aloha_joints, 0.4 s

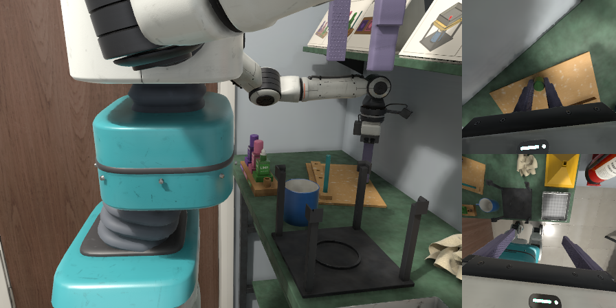R joints 103 32 -58 122 -57 115 -79, 277 -126 400, 0 0 -100, 0 -100 0, 128. L joints 47 36 -34 60 48 -93 -19, 551 398 29, 0 0 -100, -41 -91 0, 27. Torso joints 405. Base. Camera 101 -575 427, 6 95 -32, 100 -6 1
[0.820, 0.620, -0.588, 1.040, 0.830, -1.625, -0.332, 0.21, 1.798, 0.559, -1.004, 2.133, -0.992, 2.011, -1.377, 1.00, 0.405, 0.000, 0.000, 0.000]

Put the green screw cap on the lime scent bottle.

[0.820, 0.625, -0.586, 1.053, 0.832, -1.635, -0.327, 0.15, 1.799, 0.559, -1.004, 2.133, -0.992, 2.011, -1.377, 1.00, 0.405, 0.000, 0.000, 0.000]
